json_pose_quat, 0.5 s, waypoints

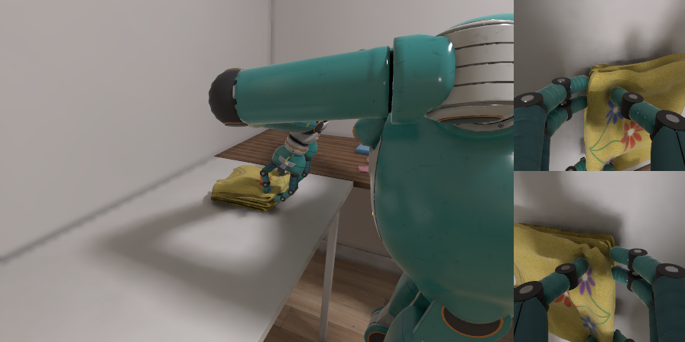R 417 -163 848, 39 3 -92, -92 -7 -39, 22, tips 0 -20 146, 12 19 147, -12 19 147. L 405 -27 848, 39 3 -92, 92 7 39, 21, tips 0 20 145, 12 -18 147, -12 -19 147. Base. Camera 67 694 1229, 44 -82 -37, -88 -48 -1
{"right": {"position": [0.417, -0.163, 0.848], "rotation": [0.144, -0.719, 0.666, -0.137], "gripper": 0.022, "thumb": [0.000, -0.020, 0.146], "index": [0.012, 0.019, 0.147], "middle": [-0.012, 0.019, 0.147]}, "left": {"position": [0.405, -0.027, 0.848], "rotation": [0.136, 0.666, 0.719, 0.144], "gripper": 0.021, "thumb": [0.000, 0.020, 0.145], "index": [0.012, -0.018, 0.147], "middle": [-0.012, -0.019, 0.147]}, "base": [0.000, 0.000, 0.000]}

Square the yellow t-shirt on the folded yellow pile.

{"right": {"position": [0.404, -0.164, 0.849], "rotation": [0.095, -0.727, 0.674, -0.088], "gripper": 0.036, "thumb": [0.000, -0.027, 0.146], "index": [0.012, 0.026, 0.147], "middle": [-0.012, 0.025, 0.147]}, "left": {"position": [0.393, -0.029, 0.849], "rotation": [0.090, 0.674, 0.727, 0.096], "gripper": 0.036, "thumb": [0.000, 0.027, 0.145], "index": [0.012, -0.026, 0.147], "middle": [-0.012, -0.026, 0.147]}}
